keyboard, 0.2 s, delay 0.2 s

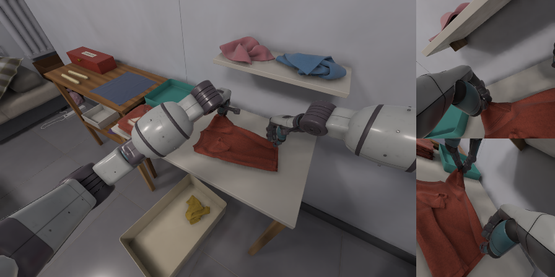R 288 573 505, 0 100 0, -22 0 98, 15, tips 21 40 153, 30 76 154, 6 76 154. L 66 502 611, 7 97 25, -29 26 -92, 0, tips 16 -53 151, 32 -61 153, 6 -68 156. Base. Head 12 48. Camera 1382, 0 74 67, 100 0 0

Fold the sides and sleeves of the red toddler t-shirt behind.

R> a4 r3 w8 e3 z25 thumb 0 -5 0 index 0 5 0 middle 0 5 0
